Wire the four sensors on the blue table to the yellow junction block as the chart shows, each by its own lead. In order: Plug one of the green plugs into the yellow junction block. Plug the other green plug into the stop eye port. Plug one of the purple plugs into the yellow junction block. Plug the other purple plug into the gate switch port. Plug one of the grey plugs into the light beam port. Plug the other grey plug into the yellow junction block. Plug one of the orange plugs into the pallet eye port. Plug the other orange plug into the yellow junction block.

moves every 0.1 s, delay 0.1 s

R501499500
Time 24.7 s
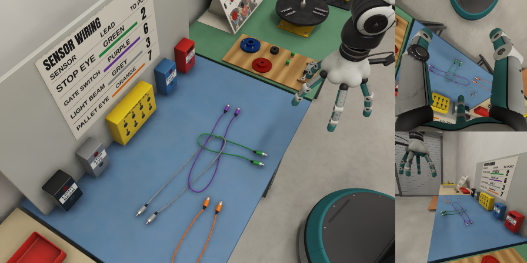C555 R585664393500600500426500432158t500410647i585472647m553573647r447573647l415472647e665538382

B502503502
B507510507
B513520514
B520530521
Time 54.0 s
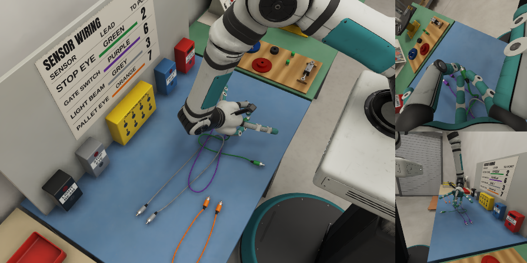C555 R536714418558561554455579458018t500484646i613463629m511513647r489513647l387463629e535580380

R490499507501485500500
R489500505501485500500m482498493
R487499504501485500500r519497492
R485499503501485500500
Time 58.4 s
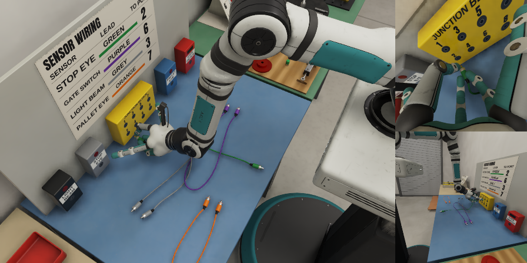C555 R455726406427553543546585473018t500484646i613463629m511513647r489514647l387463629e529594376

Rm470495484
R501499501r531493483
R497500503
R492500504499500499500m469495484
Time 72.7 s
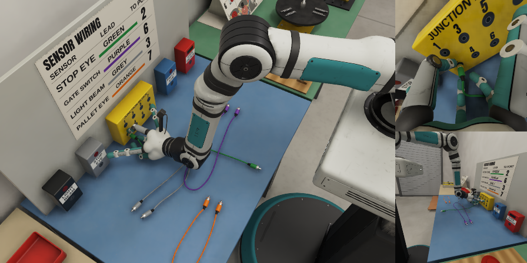C555 R448730409420536548531593482033t500475647i612463630m514520647r486520647l391465633e525609376

Rt500505500m496495500r503496500
Rt500505500m496495500r503495500
Rt500505500m496495500r503495500
Rt500505500m496495500r503495500
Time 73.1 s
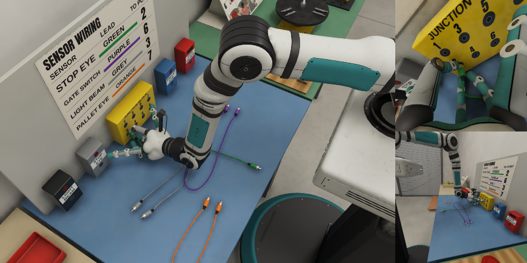C555 R448730409420536548531593482022t500481647i612463630m511515647r488516647l390464632e525609376

Rt500505500m496495499r504495499
Rt500505500m496495499r504495499
Rt500501500m499499499r504495500
Rt500501499m499498499r501499500
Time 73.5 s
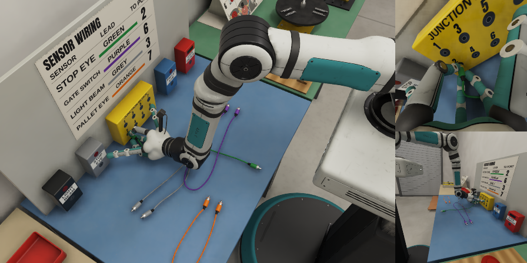C555 R449730409420536548531593482012t500485648i612463630m508511648r492511647l390464632e525609376

Rt500508496i499500501m495493496r504495497l498499498
Rt500515493i496501503m491488493r507491493l501500501
Rt500518490i493503506m489485490r509488491l504501504
Rr509488491l506502505
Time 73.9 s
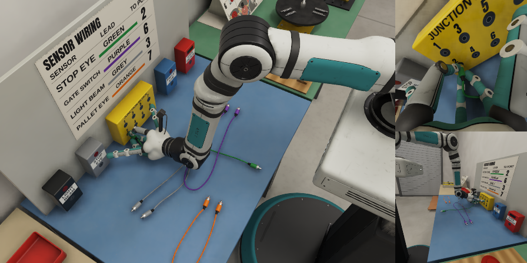C555 R448730409420536548531593482010t500486647i610464632m508511648r493510647l391465633e525609376

Rt500517490i494502505l507502505
Ri494502505l506502505
Ri494502504l506502504
Ri494502504l506502504
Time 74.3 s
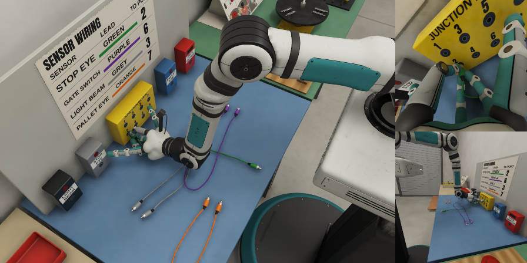C555 R448730409420536548531593482009t500487647i602467638m508510647r493509647l399467639e525609376

Ri495502503l504501502
Ri494502504l504501502
R501499501i494502503l504501502
R500499502l505502503
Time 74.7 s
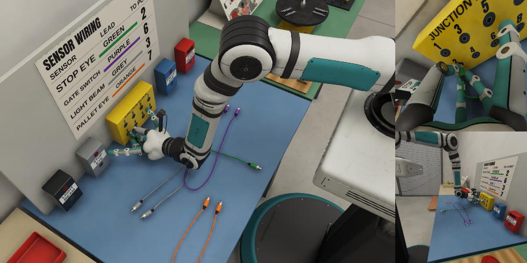C555 R448730409420536548531593482009t500487647i595469643m508510647r493509647l404469642e525609376

R499500503
R498500503i496501502l504501502
R497499503
R497499504500500500500
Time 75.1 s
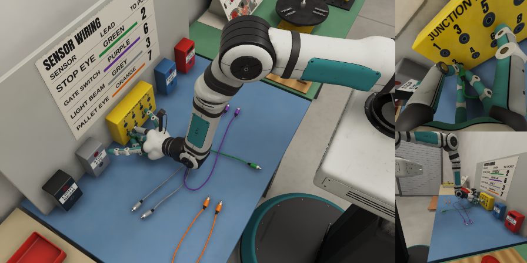C555 R448730409420536548531593482009t500487647i591470644m507510647r493509647l409470644e525609377

hold
Rl501501500
R497499503
hold
hold
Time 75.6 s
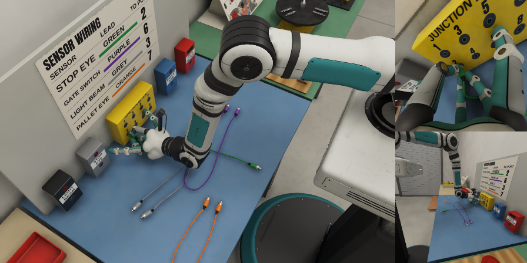C555 R448730409420536548531593482009t500487647i589471645m507511647r493509646l411471645e525609377

R497499503
R496499504
R495499505
R495498505
hold
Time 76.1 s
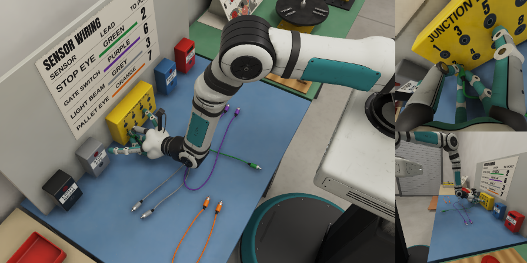C555 R448730409420536548531593482009t500487646i589471645m507511647r493509646l411471645e525609377

hold
R493498505
R492498505
hold
hold
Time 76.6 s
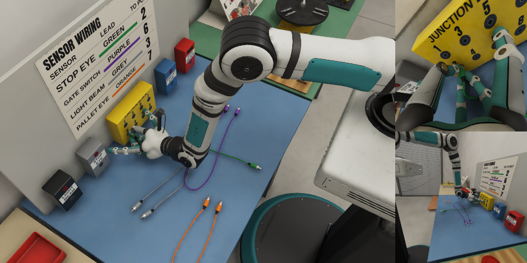C555 R447730410420536549531593482009t500488646i590472645m507511648r493510647l411471645e525610377

R496498504
R499499502
R501499500
R503499499
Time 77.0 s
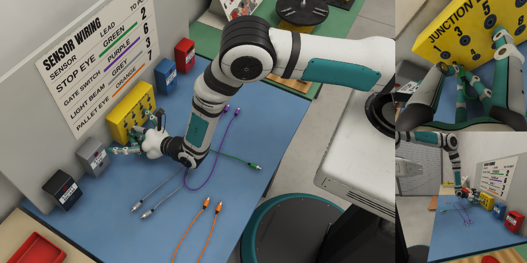C555 R448730409420536548531593482009t500488646i589471645m507511648r493510647l411471645e525609377

hold
hold
hold
R503499499
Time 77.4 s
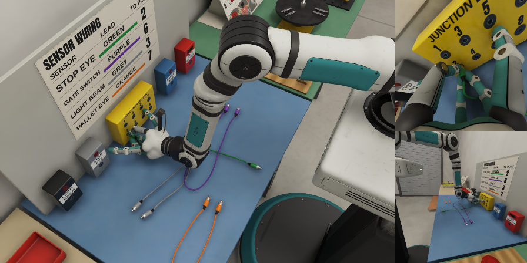C555 R448730409420536548531593482009t500488646i589471645m507511648r493509647l411471645e525609377

R504499499
R504499499
hold
hold
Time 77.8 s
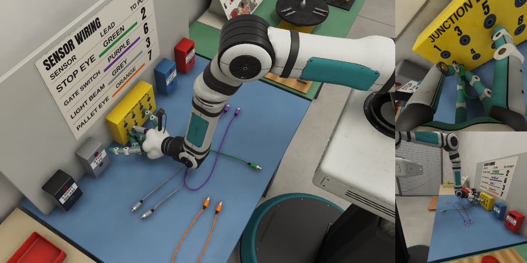C555 R448730409420536548531593482009t500487647i589471645m507511648r493509647l411471645e525609377

Rt500514491i502499499m491487491r508490492l498499499
R503499500t500509495i511496494m495492495r505495496l490496494
Rt500499499i518494488m501501498r499502499l484494490
Rt500492500i516495490m505506499r495508500l482494488
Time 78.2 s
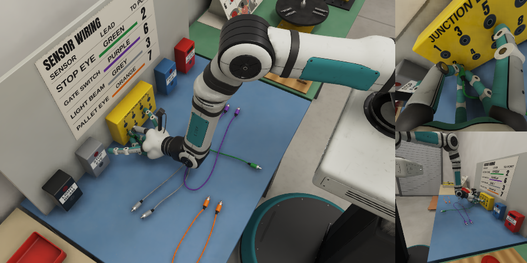C555 R448730409420536548531593482012t500486647i601467638m508512647r492510646l400467639e525609377

Rt500488500i512496491m507509499r493511500l484495489
Rt500488499i509497493m508510499r493510500
R501499500t500495500m504505500r496505500
hold
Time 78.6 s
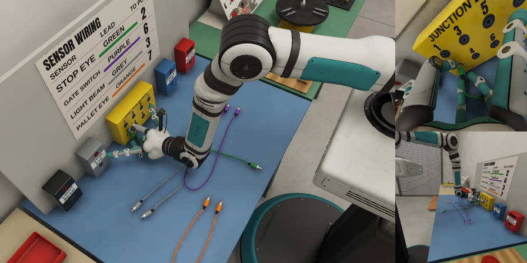C555 R448730409420536548531593482034t500474646i610464632m515520646r486520646l388463630e525609377

Ri504499497r500500501
Rt500501500
Ri501500498
Rt500498500i501500499m501502500r499502500
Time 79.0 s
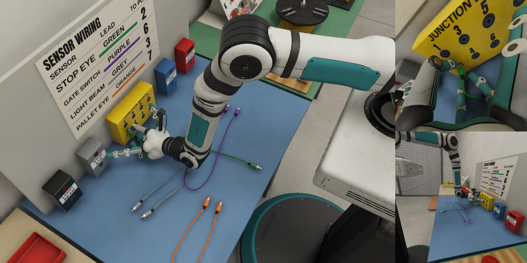C555 R448730409420536548531593482033t500475646i612464629m515520646r485520647l388463629e525609377

R502499499t500496500m502504500r497504499
R504498498t500496500
R505496498r498502500
R505495499
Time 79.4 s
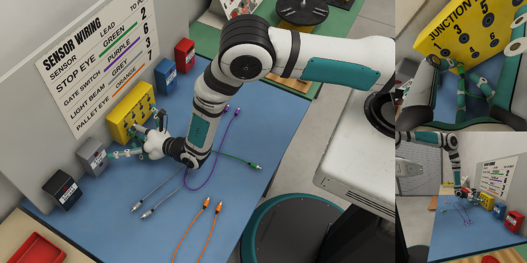C555 R449729408420536548531593482041t500471646i613463629m516523646r483523646l388463629e525608376

R504496499
hold
hold
hold
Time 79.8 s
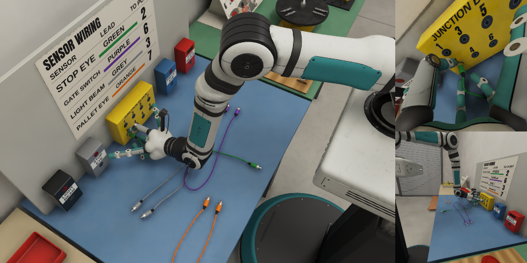C555 R450729408420536548531593482042t500471646i613463629m517524646r483523647l388463629e525607376

R501498500
R502497500
R503494500499500499500
R503491499
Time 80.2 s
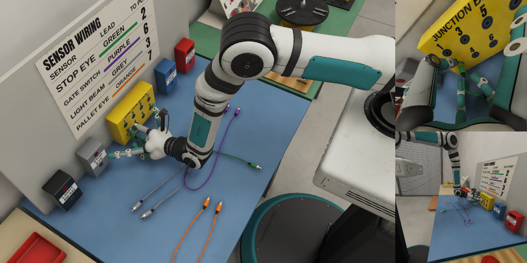C555 R450727408420537548532593482042t500471646i613463629m517524646r483523647l388463629e526606376

R504488498499500498500
R506488498498500497500
R505485498498500497500
R506484498498501497500
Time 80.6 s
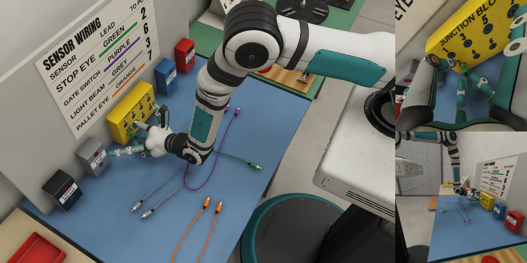C555 R452722407422541547536591479042t500471646i613463629m517524646r483523647l388463629e527599376

R507484497498504497500
R508484497498508497500
R509484497497510497500
R510483497497511497500
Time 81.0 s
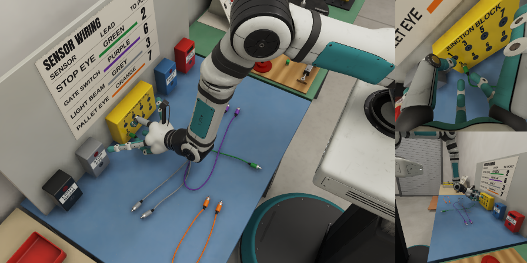C555 R456716406430547553537588472042t500471646i613463629m517524646r483523647l388463629e530590372

R511483499497512497500
R512484499497512496500
R513488499497513497500
R514492497497514497500
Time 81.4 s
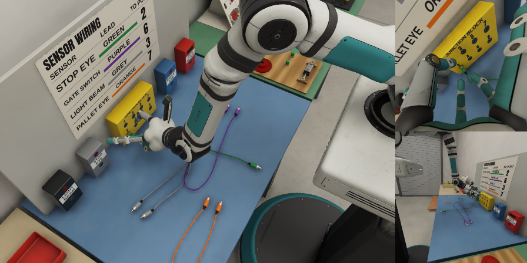C555 R460711405441552562536586463042t500471646i613463629m517524646r483523647l388463629e533583367

R515494497498515498500
R516495498498516499500
R518496499498516500500
R518496500499515500500
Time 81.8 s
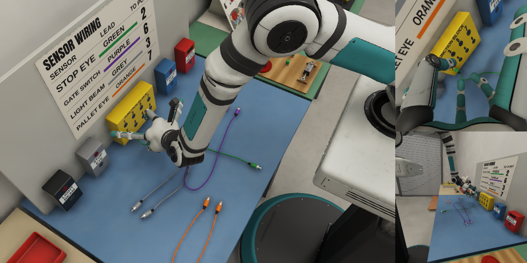C555 R468709405459555573526584452042t500471646i613463629m517524646r483523647l388463629e534581363

R519496501499515500500
R520496501498515500500
R520496501498515500500
R520496501499515500500
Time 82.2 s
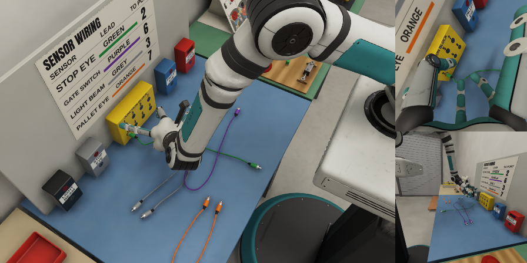C555 R477708405475557578515582445042t500471646i613463629m517524646r483523647l388463629e535580361

R520497501499515500500
R520497501498515500500
R520497502498516499500
R520497502499516499500
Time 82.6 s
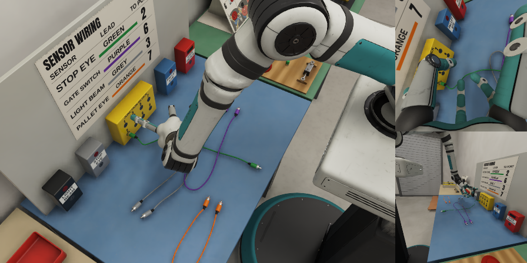C555 R485707406494559581502581441042t500471646i613463629m517524646r483523647l388463629e535579360

R520497502499515500500
R520497502498515500500
R521498501498515500500
R521499501498515500500
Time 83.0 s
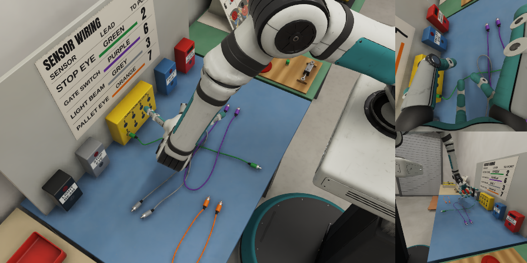C555 R494707406511561579489580440042t500471646i613463629m517524646r483523647l388463629e536579361

R521498501498515500500
R520497501499515500500
R519498500499515500500
R519499500498516499500
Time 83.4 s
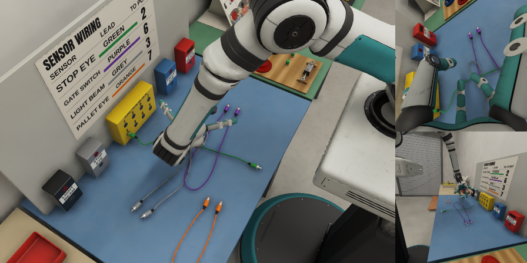C555 R502706406526562574477579442042t500471646i613463629m517524646r483523647l388463629e536579363

R519499499498516500500
R519498499498515500500
R518498498498515500500
R517498498498515500500
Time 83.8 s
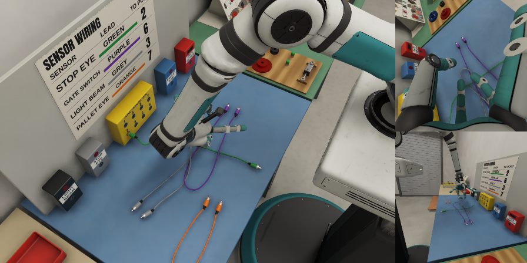C555 R510706405542564565465577447042t500471646i613463629m517524646r483523647l388463629e536578366

R517499497499515500500
R517499496500515500500
R518500495500515500500
R518501495499515500500
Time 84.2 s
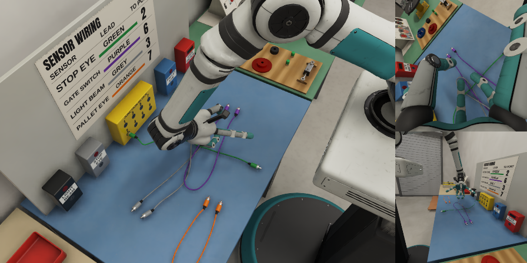C555 R518706403556565552452576456042t500471646i613463629m517524646r483523647l388463629e535578369

R520501494499516500500
R520502494500515500500
R520503492500515500500
R521503491500515500500
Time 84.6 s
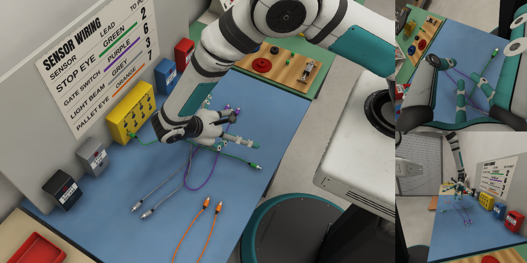C555 R526708399566565538444576468042t500471646i613463629m517524646r483523647l388463629e535579372

R521503492500515500500
R520504492500515500500
R519505492499516500500
R519506492499516501500
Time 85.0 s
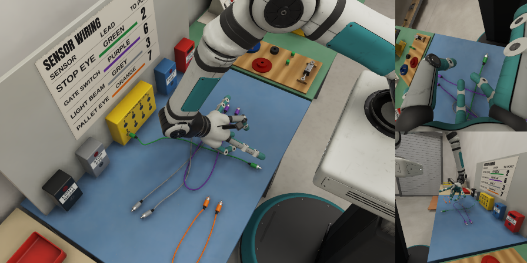C555 R534709396572565524439576480042t500471646i613463629m517524646r483523647l388463629e536579376

R519506492500515501500
R517507492500515500500
R515508493499515500500
R514508494499515500500
